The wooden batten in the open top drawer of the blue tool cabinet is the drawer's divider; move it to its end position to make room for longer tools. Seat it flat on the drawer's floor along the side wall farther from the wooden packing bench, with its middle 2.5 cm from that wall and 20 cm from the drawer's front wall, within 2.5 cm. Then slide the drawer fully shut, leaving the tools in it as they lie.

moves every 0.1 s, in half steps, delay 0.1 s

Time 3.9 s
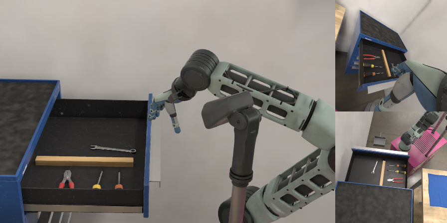C527 R497663549500600500429500570081t513490603i518589604m503589605r489590602l476588586e610651501

hold
Rm500499500
R500498498i498500500m500484499r500491501l500498501
Ri496500500m500463488r500464495l502480506
Ri496500500m501453468r502446473l505455497
Ri497500500m502464463r502456456l506448473
Rm501484473l503467461
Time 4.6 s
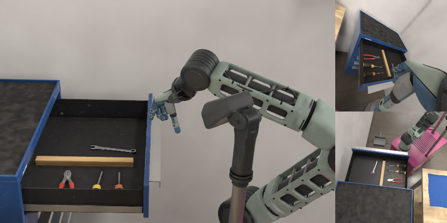C527 R497663549500600500429500570065t513490603i514589604m504545585r490543588l479554589e610651501

Rm501496488l502489470
Rm500499494l500500486
R500500500t500501500m500500496r500501495l501501495
R489510512t500504501i500496501m500500497
R472528528t500514503i500487503m500500497l501500498
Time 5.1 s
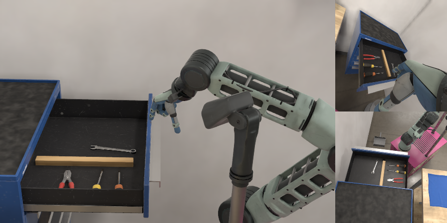C527 R496663550500600501429500570059t513491604i513588604m505537563r491534556l482533551e609650501

R456544544t500505501i500497501m500500499l500500499
R444556556t499500500
R438560563t500497499i500503499m500500501
R437562562
R437560562t500504501i500496501
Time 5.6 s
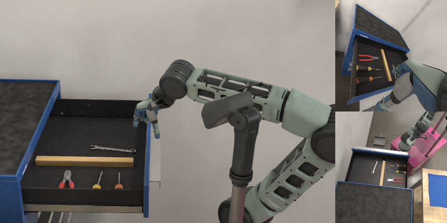C527 R481678565500600500429500570052t513496605i513583605m505537562r491534555l482533550e597641508

R438558563502502500500t500520501i500481502m500500498r500500498l500500499
R438556563503512503500t500503500i500497500m501500500r500500501l500500501
R438556563505524503500t500514501i500486501m500500499r500500499l500500499
R439554561505532503500t500494498i500507498m500500501r500500501l500500501
R439552559507536504500t500503500i500498500l501500500
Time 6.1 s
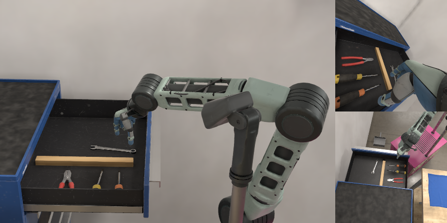C527 R463694582499600503441497581032t513508606i513570607m505537561r491534555l482533549e574633516

R439554559507536504500t501512499i501489499m500500498r500500498l501500499e399484530
R444554558507536504500t500498499i500502499m500500501r500500501l501500500e413478566
R455544546507530504500t500507499i500494499m500500499r500500499e438480581
R472526528506518501500t499497499i499503499m500500502r500500501l500500501e464486567
R483516516504512501500t500498499i500501499m500500501e480490555
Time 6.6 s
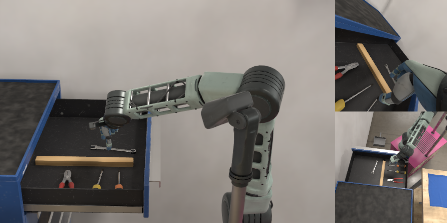C527 R450706595499600509465491593028t513512605i513568606m505537561r492534555l482533550e555629528

R486516515502510500500r500500501e483492560
R486516515502510500500t500497500i500502500e484490577
R488512514501510502500e496490611
R490512514501510502500e500496659
R480520522501512502500e480512689
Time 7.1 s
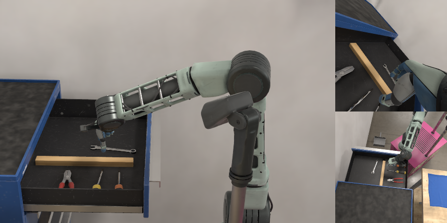C527 R446711600499599511475489596033t512508604i513571605m505537562r492534556l482533550e552626559

R469530531504516501500e453526668
R464538534504520501500e435534624
R458546543504522501500e424542604
R449554555504520501500e415550596
R452552552504518501500e422548577
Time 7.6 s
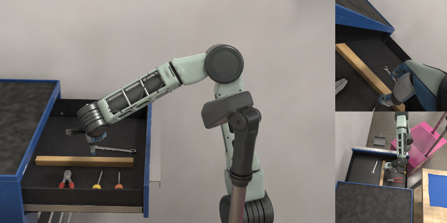C527 R437721610500599514491486599033t512508604i513570605m505537562r492534556l482533550e539633590

R459540539504514501500e437540552
R476520521504508501500e464524526
R492506508
hold
hold
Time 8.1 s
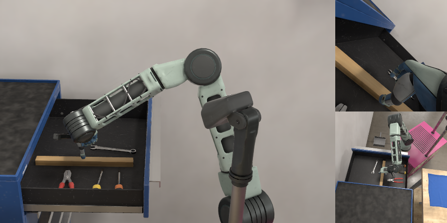C527 R429728617501599516499484599033t512508604i513570605m505537562r492534556l482533550e525642602

hold
hold
hold
R503494497
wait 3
R500520500
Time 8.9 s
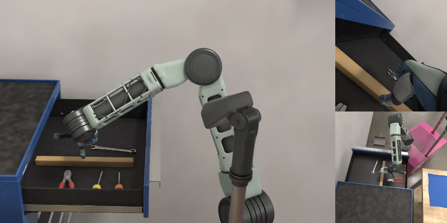C527 R429728617501599516499484599033t512508604i513570605m505537562r492534556l482533550e525642602

R500542500t500501500
R502546500t500506500i500495500m500500499r500500499
R502538499t500504500i500497500m501500500r500501500
R502524499t500505500i500495500m500500501r500501500
R500510498t500504500i500495500m500500501r500500501e497508512
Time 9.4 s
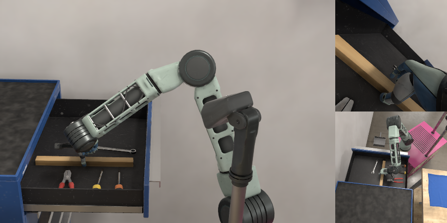C527 R429738617501599516499484599027t513512604i513567605m506536562r492534555l482533550e521645605

Rt500504500i500495500
Rt500504500i500495500
Rt500504500i500495500
Rt500504500i500495500r500500499
Rt500504500i500494500
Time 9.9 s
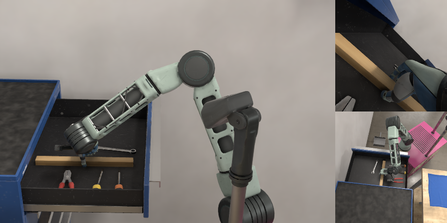C527 R429739617501599516499484599018t513517604i513560606m505537563r492534556l482533550e521645606

R502498499t500499500i500494500
Rt500505499i500494499m500500499
Rt501511498i502490497m500500497r500500498l500500498
R502494500t501517496i502486495
R502472509m500500497r500500497l501500498
R504450526t501517496i502486496m500500497l501500498
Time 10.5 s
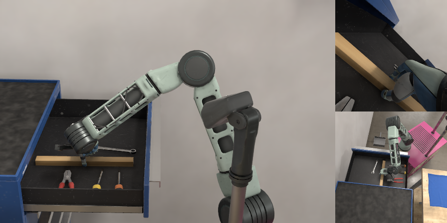C527 R429738618501599516499484599015t513519604i513556605m505537560r492534554l482533548e521645606

R504458557r500500498
R502480587m500500497r500500498l500500498e522506528
R501494599
R501498601i501485496m500500497r500500498l500500498
R502498604
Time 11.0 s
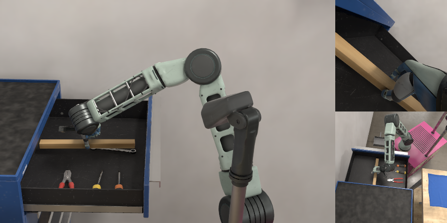C527 R430732638501599516499484599015t512519604i514557605m505537556r492533551l482533546e527645609

R504500606t502516496m500500498r500500498l500501498e512522542
R502498604e511526546
R504496606e509526544
R504494604m500501499r500501499l500501499e508526539
R507496603e507528539
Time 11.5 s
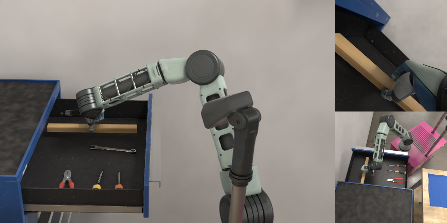C527 R430732667501599516499484599015t513519605i512557605m506537554r492533549l482534544e529651620

R507498601e504530540
R507502595
R504514573t501516496r499501499
R501522546
R500516523
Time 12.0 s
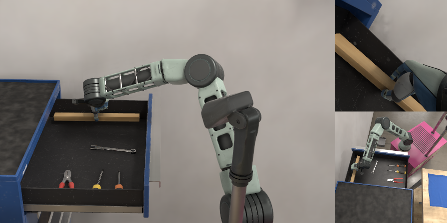C527 R431735692501599516499484599015t513519605i512557605m506538553r491535547l482535543e529660631

hold
hold
hold
hold
hold
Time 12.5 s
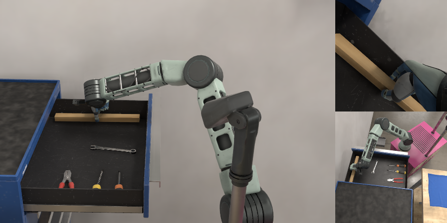C527 R431736693501599516499484599015t513519605i512557605m506538553r491535547l482535543e529661632

R499496496
hold
hold
hold
R500508500
R501518504t500512497i502488497r500501500
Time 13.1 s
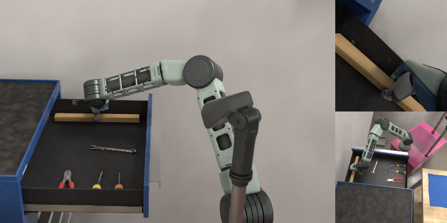C527 R431737693501599516499484599015t513519605i512557605m506538553r491535547l482535543e529661632

R501516502t500504499i501496499
R502508499t500499500i500501500r500499500
Rt500498500i500502500r500499500
Rt500496500i500502500
Rt500495500i500503500
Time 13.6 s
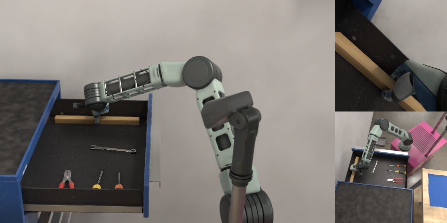C527 R431739694501599516499484599019t513517604i512560606m506538553r491535547l482535543e529662633

Rt500494500i500505500m500499504r500500503l500500502
Ri500503499m500499506r500499503l500499503
Rt500495500m500499506r500499506l501498505
R500494498m500500505
R506470493l500500502e512492495
R514442485500500502500t500500501i500500501m500500502r500500502l500500501
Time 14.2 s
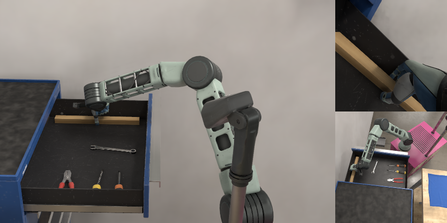C527 R431739694501599516499484599025t513513604i512563605m506536560r491533553l482533548e529662633

R535428470497500503500t500503500l500500501
R552426458497500505500m500500501r500500502
R562426452496500507500l500500501e570440446
R564428450494500507500e571442440
R570432446494500507500t500501500e570442427
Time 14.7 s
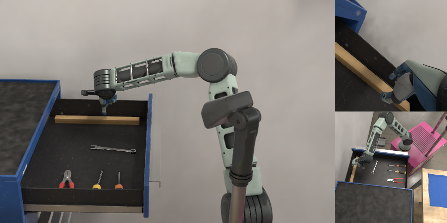C527 R441722686497599514500486599023t513514604i512564606m506536562r491533555l482533549e541649622

R571436442494498507500e568442414
R576446439494498507500e565444399
R579456434495500505500l501500501e557446383
R572474438495500505500e539454382
R561488446495500505500e513462371
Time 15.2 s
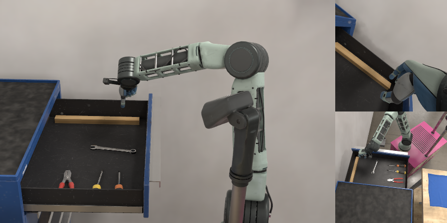C527 R461707670490599509500491600022t513515604i512564606m506536562r491534556l482533550e559633597

R556494450495500503500e476466345
R550498451497500503500e438478323
R546500458497500503500e423494334
R545494460497500503500e445506368
R557496455497500503500
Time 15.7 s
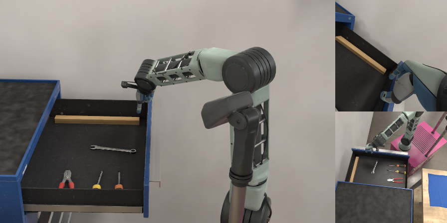C527 R476706656486599505500495600022t513515604i512564606m506536562r491534556l482533550e551626554

R572494438497500505500
R582494430496500507500
R583494424494500507500
R568512427495500505500
R548540432497500503500
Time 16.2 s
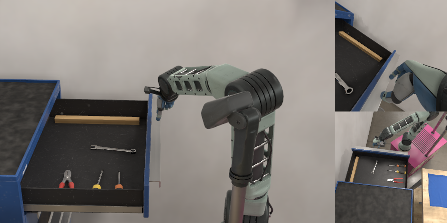C527 R497705638481598502500498600022t513515604i512564606m506536562r491534556l482533550e555631520

R526556447498500501500
R509556463
R499538479
R498514491
R501502496
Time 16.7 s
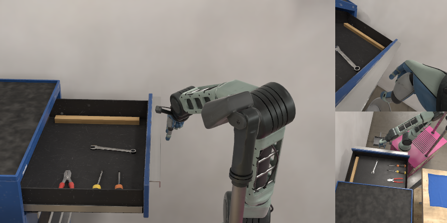C527 R501717628479598501500499600022t513515604i512564606m506536562r491534556l482533550e556633514

hold
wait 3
R501500502
hold
hold
R498498500
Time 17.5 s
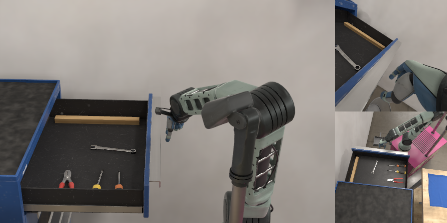C527 R501718628480598500500500600022t513515604i512564606m506536562r491534556l482533550e556633515

R484498500
R467498500
R459498500
R452498500
R434498500
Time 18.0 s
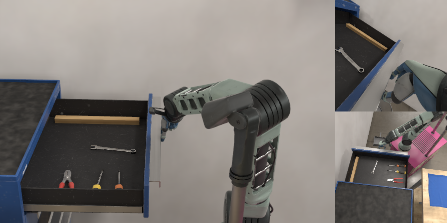C527 R495718628480598500500500600022t510515604i512563606m506536562r491534556l482533550e553632517

R417500501
R405498500t504500501i502500500
R401496501
R396496502t505501501i502501500e441502530
R396496502i502502500e435506527
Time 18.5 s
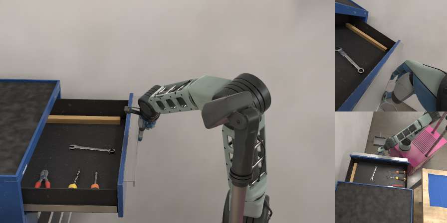C527 R474718628480598500500500600023t511514605i512562605m506536562r491534556l482533550e542632524

R395496500t504502500e432512522
R395496498i501503500
R395496498t504503499
R397496498t504503499
R397496498
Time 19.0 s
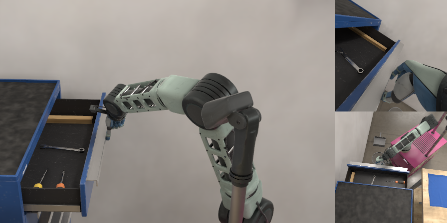C527 R444718628480598500500500600023t512514605i513563605m506536562r491534556l482533550e519637529

R395498498
R395500498
R397500500t504502500i500502500
R407500501
R419498500t504502500
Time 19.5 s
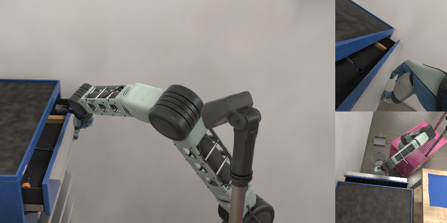C527 R417718628480598500500500600023t512515604i513564605m506536562r491534556l482533550e499647531

R440498499t504502500i500501500
R459498500t502505500i501497500r500500499
R472496497t501510499i501491499m500500498r500500498l500500498e485510509
R480496499t501515497i501485497m500500497r500500497
R485498500t501510498i501489498
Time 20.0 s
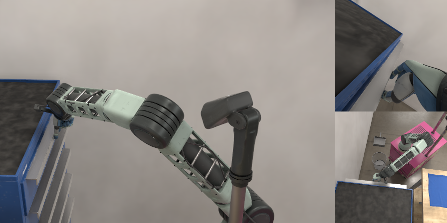C527 R404718628480598500500500600018t513518604i513562605m506537562r491534555l482533550e492652532

R487498501t499491501i499507501m500500502r500500501l500500501
Rt500486502i499512502m500500502
Rt501485502i499514502
Rt503489501i500514502m500500501
Ri501513502
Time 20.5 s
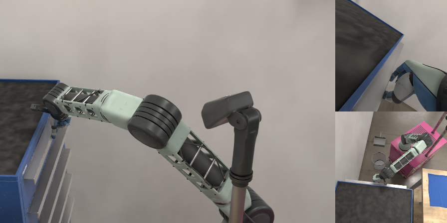C527 R402718628480598500501500600021t510514604i512559605m506536562r492533555l482533550e490653533

R500496500t504494500i501513501
R525488498t505488499i502519499
R556478498t506492500i503512499
R585470499t502491500i501508499
R595468500t499495500
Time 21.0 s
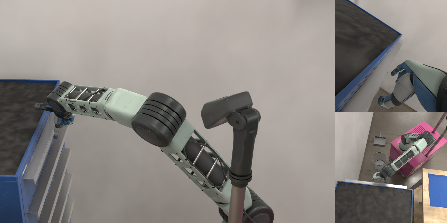C527 R410715628480598500500500600042t515503604i514579605m506536562r492533555l482533550e499647531

R583470499t498489499i499509499
R562476499t498490499i499509499
R535486499t499492499e534482505
Re513492505
hold
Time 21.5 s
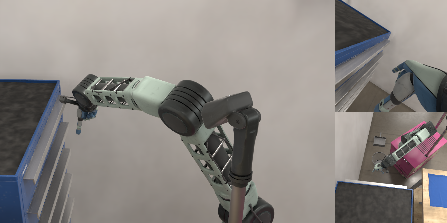C527 R426709628479598500500500600060t513490603i513589604m506536562r492533555l482533550e511640531

hold
hold
hold
hold
hold
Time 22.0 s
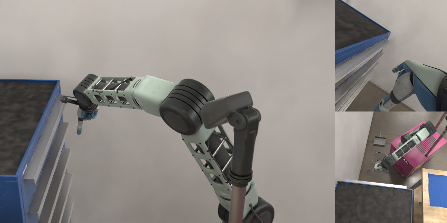C527 R426709628480598500500500600061t513489603i513589604m506536562r492533555l482533550e511640531

hold
hold
hold
hold
hold
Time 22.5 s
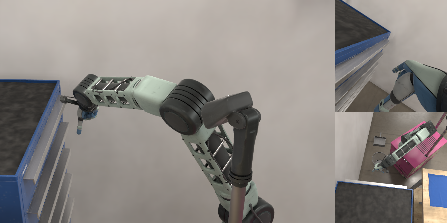C527 R426709628480598500500500600061t513489603i513589604m506536562r492533555l482533550e511640531

done
